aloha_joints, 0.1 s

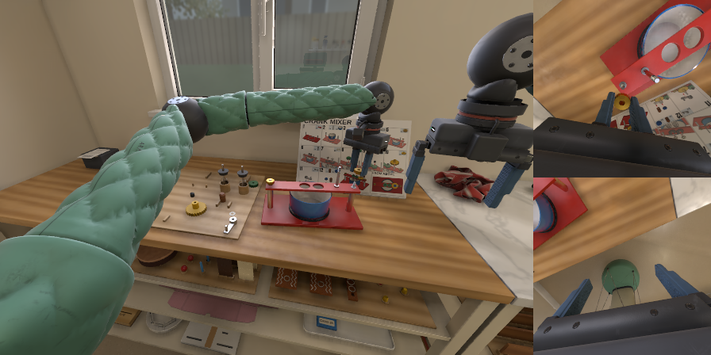R joints 114 49 -85 125 -64 99 -100, 556 -149 261, 0 0 -100, 0 -100 0, 110. L joints 103 24 -90 91 102 -94 36, 801 -16 169, -1 0 -100, 52 85 0, 26. Torso joints 505. Base. Camera 148 32 461, 82 33 -48, 37 -93 -1
[1.796, 0.423, -1.579, 1.591, 1.776, -1.648, 0.627, 0.24, 1.982, 0.847, -1.483, 2.188, -1.124, 1.727, -1.753, 1.00, 0.505, 0.000, 0.000, 0.000]

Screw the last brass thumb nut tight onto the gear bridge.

[1.792, 0.421, -1.580, 1.590, 1.772, -1.644, 0.632, 0.21, 1.982, 0.847, -1.484, 2.188, -1.124, 1.727, -1.754, 1.00, 0.505, 0.000, 0.000, 0.000]
